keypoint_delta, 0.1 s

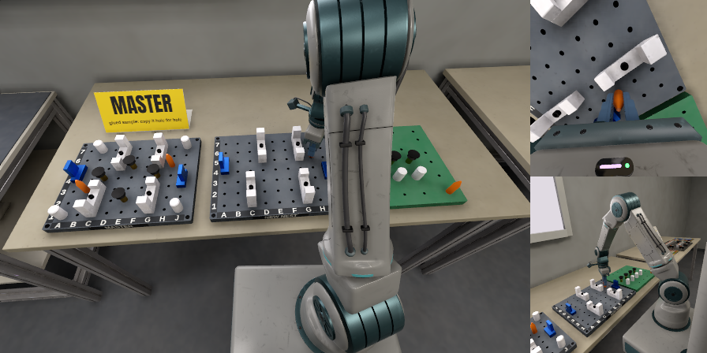R 151 587 523, -1 100 1, 44 0 90, 17. Base. Head -1 54. Camera 646, 0 81 58, 100 0 0

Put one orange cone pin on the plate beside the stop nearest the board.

R500506500507500515493500486 B500500500 E499500
